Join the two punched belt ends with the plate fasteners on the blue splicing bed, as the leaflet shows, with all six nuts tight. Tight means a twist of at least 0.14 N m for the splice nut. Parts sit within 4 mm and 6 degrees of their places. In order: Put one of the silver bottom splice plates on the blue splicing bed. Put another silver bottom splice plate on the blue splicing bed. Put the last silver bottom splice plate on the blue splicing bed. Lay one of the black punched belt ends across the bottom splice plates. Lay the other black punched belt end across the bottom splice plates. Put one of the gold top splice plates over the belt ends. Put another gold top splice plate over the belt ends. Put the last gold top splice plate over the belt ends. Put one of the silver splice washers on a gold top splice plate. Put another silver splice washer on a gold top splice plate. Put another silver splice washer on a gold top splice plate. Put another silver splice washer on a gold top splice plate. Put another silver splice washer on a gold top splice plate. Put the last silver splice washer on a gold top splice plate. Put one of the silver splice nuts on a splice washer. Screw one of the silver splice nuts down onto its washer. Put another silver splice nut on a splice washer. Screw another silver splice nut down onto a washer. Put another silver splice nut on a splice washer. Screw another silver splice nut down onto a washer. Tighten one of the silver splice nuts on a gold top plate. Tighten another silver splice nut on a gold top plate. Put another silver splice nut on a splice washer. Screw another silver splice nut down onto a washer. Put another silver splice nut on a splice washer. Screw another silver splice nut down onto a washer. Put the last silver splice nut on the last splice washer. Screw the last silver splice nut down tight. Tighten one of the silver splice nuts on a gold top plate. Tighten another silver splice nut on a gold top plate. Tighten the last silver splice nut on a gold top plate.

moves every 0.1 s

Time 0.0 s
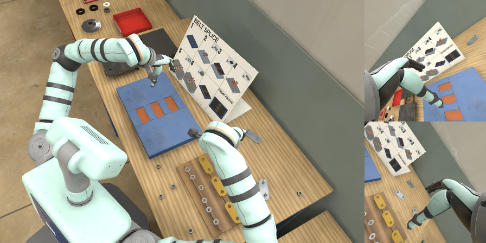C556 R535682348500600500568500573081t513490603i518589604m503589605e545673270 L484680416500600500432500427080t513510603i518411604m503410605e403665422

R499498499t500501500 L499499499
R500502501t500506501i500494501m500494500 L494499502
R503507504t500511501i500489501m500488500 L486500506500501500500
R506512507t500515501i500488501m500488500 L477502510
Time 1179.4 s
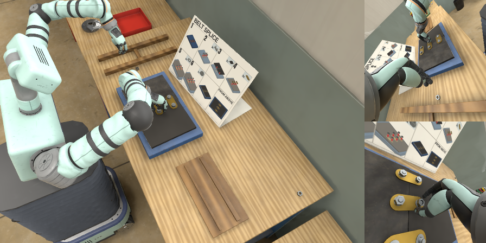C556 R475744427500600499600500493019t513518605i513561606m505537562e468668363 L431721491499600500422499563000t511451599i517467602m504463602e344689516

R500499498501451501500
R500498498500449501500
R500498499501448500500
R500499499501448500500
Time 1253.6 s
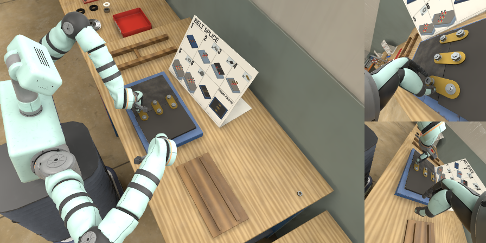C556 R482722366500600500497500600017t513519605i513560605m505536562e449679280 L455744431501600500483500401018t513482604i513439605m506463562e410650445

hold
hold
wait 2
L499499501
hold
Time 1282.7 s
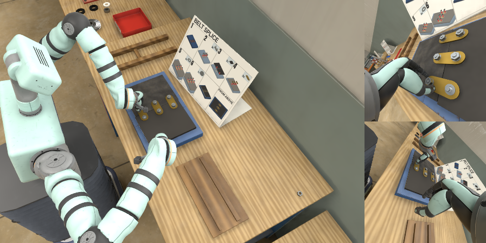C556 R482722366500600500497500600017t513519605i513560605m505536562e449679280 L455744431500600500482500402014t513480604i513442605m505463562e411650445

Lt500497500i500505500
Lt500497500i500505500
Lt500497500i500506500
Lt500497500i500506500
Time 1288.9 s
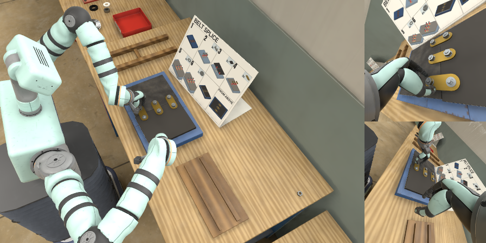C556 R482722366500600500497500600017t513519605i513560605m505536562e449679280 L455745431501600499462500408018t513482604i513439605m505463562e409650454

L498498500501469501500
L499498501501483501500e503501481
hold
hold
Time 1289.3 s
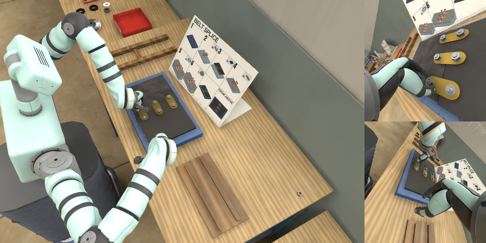C556 R482722366500600500497500600017t513519605i513560605m505536562e449679280 L455744431500600500483500402018t513482604i513439605m505463562e410650445

L498499500500500500500
Lt500498500i500503500
Lt500496500i500505500
hold
Lt500497501i500505500
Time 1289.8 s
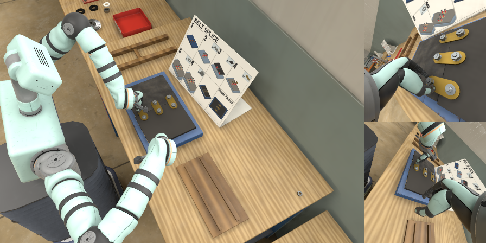C556 R482722366500600500497500600017t513519605i513560605m505536562e449679280 L455744431500600500483500402013t513479604i513443605m505463562e410650445

Lt500497500i500505500
Lt499497500i500505500
Lt500496500i501505500
Lt500496500i501505500
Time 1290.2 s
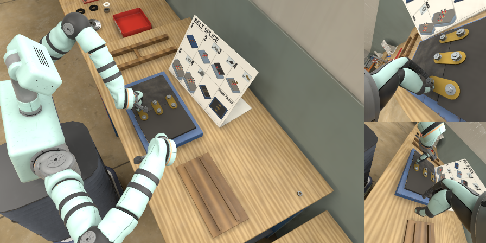C556 R482722366500600500497500600017t513519605i513560605m505536562e449679280 L455744431500600500483500402007t513476604i513448606m505463562e410650445

Lt500496500i500500499
Lt500499500i500503499
Lt501495499i501507498m500500499
Lt501492497i502512497m500500497
L499499500500502500500t501490497i502512496
L499499500500512500500t501489497i502512496m500500497
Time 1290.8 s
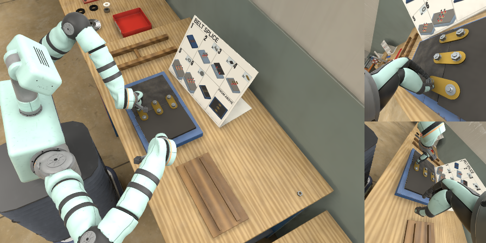C556 R482722366500600500497500600017t513519605i513560605m505536562e449679280 L455744431500600500482500402005t513474604i513449605m505463561e410650445

L499499500500524500500m500500497
L499498501500537500500
L498498501500547500500m500500497
L498499500499551499500
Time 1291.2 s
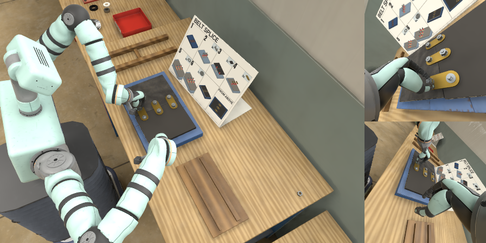C556 R482722366500600501497499600017t513519605i513560605m505536562e449679280 L455744431500600501442500419005t513474604i514450605m505463557e408650458

L499499500499551499500
L498498501500551500500t500490497m500500498
L498498501500551500500
L498499501500551500500
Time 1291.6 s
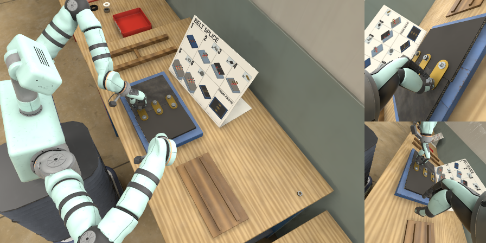C556 R482722366500600501497499600017t513519605i513560605m505536562e449679279 L455744431500600501401500484005t514474604i514449605m505463555e401658483

L498499501499550500500m500499498
L498499501499543500500e487501513
L499499501499535500500
L500499501499531500500e499506505
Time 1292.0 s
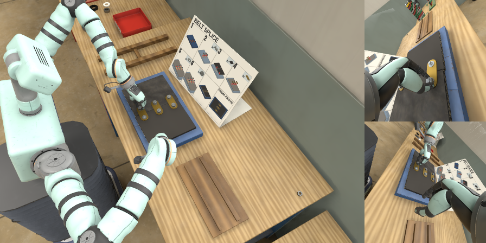C556 R482722366500600500497500600017t513519605i513560605m505536562e448679279 L455745431500600501417499556005t513474604i514449606m505462553e395660490

L501499501500533500500e501543527
L500499502500540500500e504566533
L499499503499547501500e510562520
L499498501499550501500e518547502
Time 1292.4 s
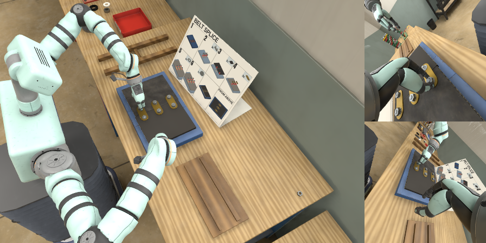C556 R482722366500600500497500600017t513519605i513560606m505536562e449680279 L455745431501600502463498593005t514473604i514448606m505462553e396681500

L498498500498547501500e522532491
L498499500498539501500
L499499501499526500500
L499499501500512500500e508509494
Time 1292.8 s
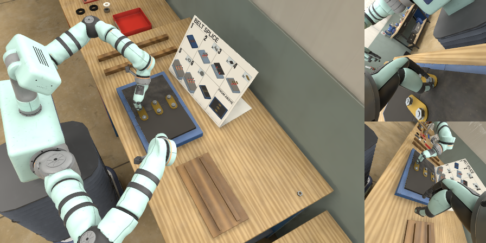C556 R482722366500600500497500600017t513519605i513560605m505536562e449679280 L455744431501600500520500598005t514473604i514448606m505462553e404691497

Le504506498
hold
hold
Lt500495499i501507498
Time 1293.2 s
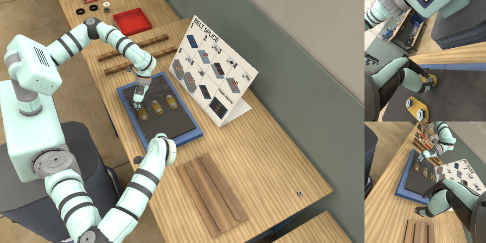C556 R482722366500600500497500600017t513519605i513560605m505536562e449680280 L455745431501600500523500597005t514473604i514448606m505462553e405692496

Lt500499500i500501500
L499499500t500501500i500499500
Lt500502500i500499500
Lt500502500i500498500
Lt500503500i500498500
Lt500507500i500491499m500501503
Li499490499m500501506
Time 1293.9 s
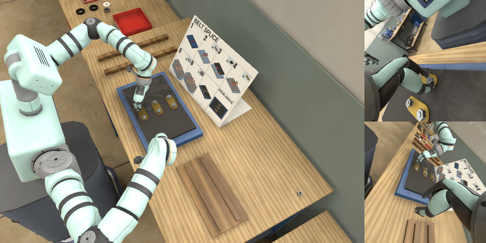C556 R482722366500600500497500600017t513519605i513560605m505536562e449680279 L455745431500600500523500597012t514478604i514444606m505462553e405692496

Lt499505500i499494499m500502506
Li499499500m500500506
L498499501500494500500m500500504
L498499501500483500500
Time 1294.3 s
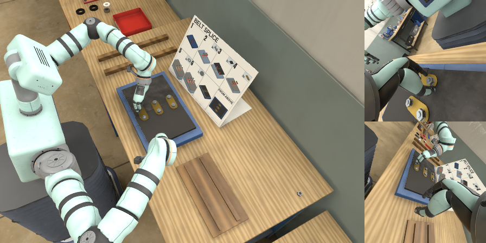C556 R482722366500600500497500600017t513519605i513560605m505536562e449680279 L455745431500600500519500598019t513482604i513438605m505464561e404692497

L499498500500470500500i500501500
L499498501500458500500m500500501e480480512
L498499501500452499500e479467507
L498499500500450499500
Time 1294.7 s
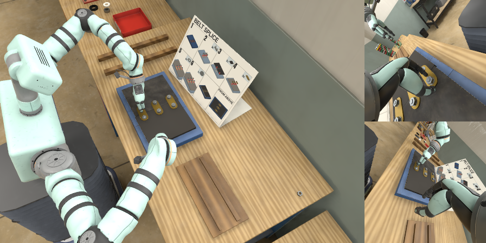C556 R482722366500600500497500600017t513519605i513560605m505536562e448679279 L455745431500600501462499592018t513482604i513439605m505464562e396682501

L499499500499453499500e493446482
L498499499499458500500
L498499499500462500500e504474481
L499499500500460499500e508490486
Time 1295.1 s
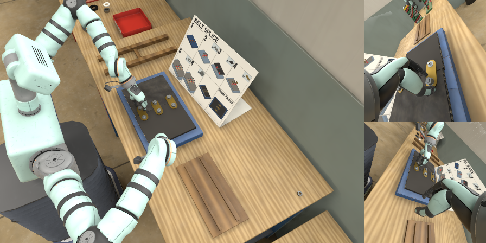C556 R482722366500600500497500600017t513519605i513560605m505536562e449679280 L455745431499600500413499550018t513483604i513439605m505464562e395664493

L499498501500454499500e515493482
L499498501500449499500e521487469
L499498500501448499500e525481455
L499500500501449500500e524479446
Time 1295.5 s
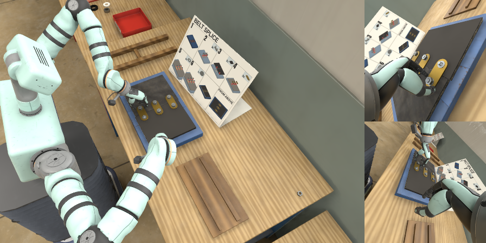C556 R482722366500600500497500600017t513519605i513560605m505536562e449680280 L455745431500600499403500478018t513482604i513439605m505464562e402659481

R499498500500500500500 L500498500501449500500
R498499500 L499498500502448500500
L498498500502448500500
L498498500501453500500
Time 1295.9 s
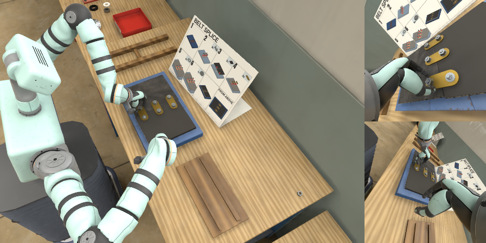C556 R482722366500600500497500600017t513519605i513560605m505536562e449679280 L455745431501600499447500415018t513482604i513439605m505464562e409651456

L498498500500463500500
L499498501500476500500
hold
L498499501501498501500e501501493
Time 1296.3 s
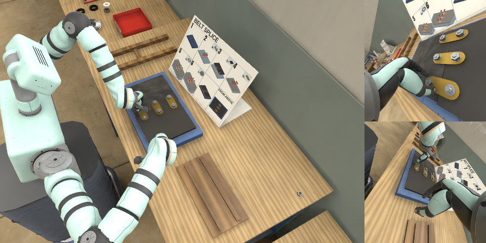C556 R482722366500600500497500600017t513519605i513560605m505536562e449679280 L455745431501600499482500402018t513482604i513439605m505464562e411650446

L498499500
L499498499500500500500
L499498500
L498499501t500495500i500504500
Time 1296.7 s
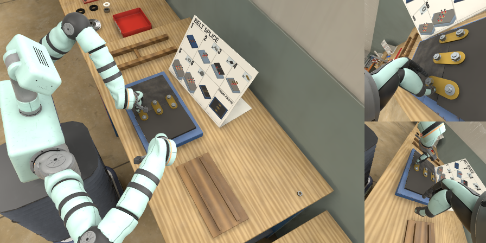C556 R482722366500600500497500600017t513519605i513560605m505536562e449679280 L455744431501600500483500402018t513482604i513439605m505464562e411650445

L498500501
Li500505500
Lt500496500i500505500
Lt500496500i500505500
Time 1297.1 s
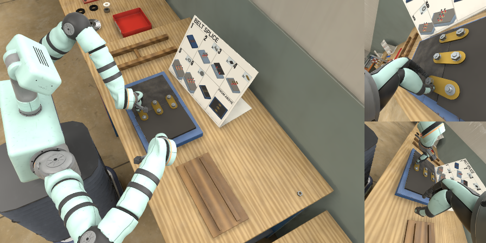C556 R482722366500600500497500600017t513519605i513560605m505536562e449679280 L455745431500600500483500402011t513478604i513444605m505464562e411650445

Li500505500
Lt500496500i501505500
Lt500496500i501506500
Lt500501500i501507500
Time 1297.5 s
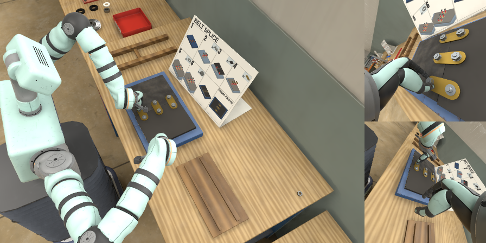C556 R482722366500600500497500600017t513519605i513560605m505536562e449679280 L455745431501600500483500402006t513474605i513447606m505464562e411650445

hold
L498500500500504500500t500494498i501508497
L498500500500512500500t501488497i502512495m500500498
L499499500500521500500t501484496i502515494m500500497
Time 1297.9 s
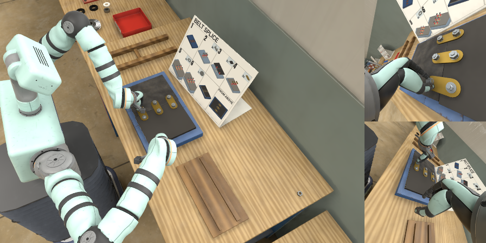C556 R482722366500600500497500600017t513519605i513560605m505536562e449679280 L455745431500600500470500405005t513474604i513449606m505463561e410650446

L499499500500530500500
L499499500500537500500m500500497
L498499500499542500500m500500497
L498499501499544500500
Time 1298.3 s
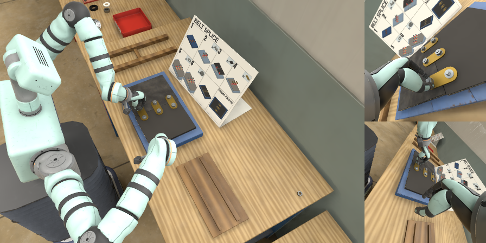C556 R482722366500600500497500600017t513519605i513560606m505536562e449679280 L455745431500600500422500437004t513473605i513449606m506463558e407650460

L499499501500545500500
L499499501500543500500m500500497
L498499501500539500500
L498499501499534500500
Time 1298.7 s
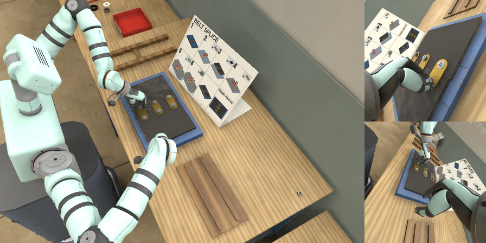C556 R482722366500600500497500600017t513519605i513560605m505536562e449679280 L455745431500600501400500494004t514473605i513449606m506463555e401658481

L498499501499528500500m500500498
L498499501500522500500
L499499501500518500500
L499499501499515500500
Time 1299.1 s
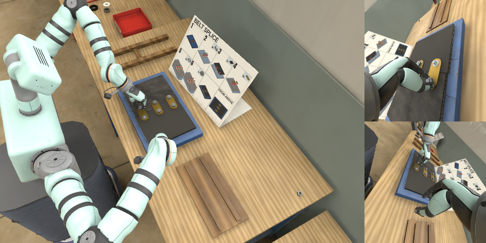C556 R482722366500600500497500600017t513519605i513560606m505536562e449679279 L455745431500600501404500527004t514473605i513449606m506463553e397662490

Ri499500500 L499499501499513500500
L499500501500511500500t500487495i503515494m500499499
L499500500500510500500
L498499500500509500500
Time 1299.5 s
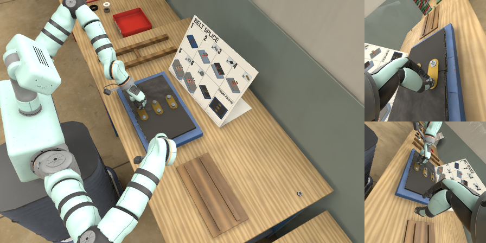C556 R482722366500600500497500600017t513519605i513560606m505536562e449679280 L455745431501600500410500543000t514470604i514452605m506462552e395663492

L498500501500509500500t500488496
L499500501500508500500e500497497
L499500501499507501500
L499499500499507501500i501513495
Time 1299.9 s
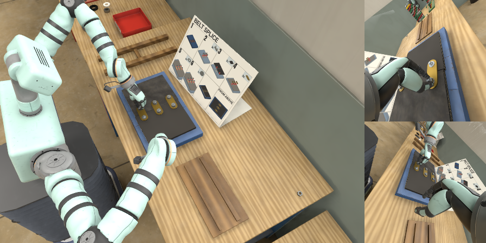C556 R482722366500600500497500600017t513519605i513560606m505536562e449680280 L455745431500600500416500554000t514470604i514452605m506462552e394661491

L499500500500507500500
L498500501500507500500
L498500501500507500500
L498500500500507500500
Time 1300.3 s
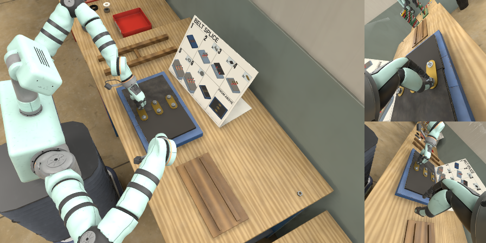C556 R482722366500600500497500600017t513519605i513560606m506536562e449680280 L455745431500600500422500563000t514470604i513452605m506462552e394661491

L499499500500506500500t500490497i502511496e502502501
L499499501500505500500t499492497i501509497e502502500
Lt499491497i502510496e502502501
hold
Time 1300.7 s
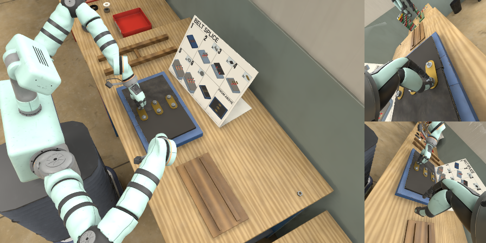C556 R482722366500600500497500600017t513519605i513560606m505536562e449679280 L455745431500600500426500567001t515471604i513452605m506462552e394661491

Lt499489497i502512496
hold
hold
Lt500488496i502513495
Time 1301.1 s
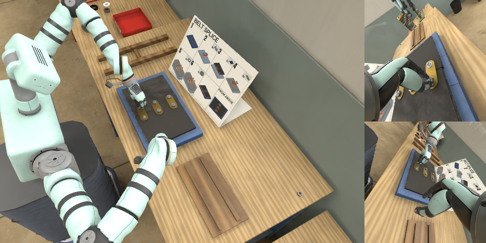C556 R482722366500600500497500600017t513519605i512560606m505536562e449679280 L455745431500600500426500567000t514470604i513453605m506462552e394661491

hold
hold
Lt500487496i502514495
hold
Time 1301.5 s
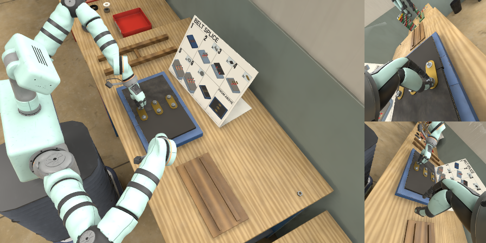C556 R482722366500600500497500600017t513519605i512560606m505536562e449679280 L455745431500600500426500567000t514470604i513453605m506462552e394661491

L498500500
L498500500t501487495
hold
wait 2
Lt501486495i503515494
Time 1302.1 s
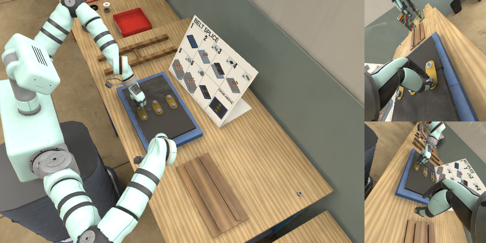C556 R482722366500600500497500600017t513519605i513560606m505536562e449679280 L455745431500600500426500567000t514471604i513453606m506462552e394661491

Lt500489497i502511496m499500502
Lt499499499i500500498m499501505
Lt499508500i499491499m499501509
Lt499510501i499488500
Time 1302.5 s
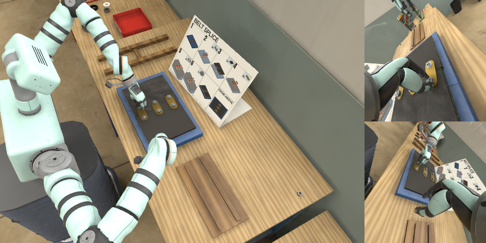C556 R482722366500600500497500600017t513519605i512560606m505536562e449679280 L455745431500600500426500567005t513474604i513448605m505464559e394661491

Lt499510500i499488500m500500505
Lt500506500
Lt500502500i500495500
hold
hold
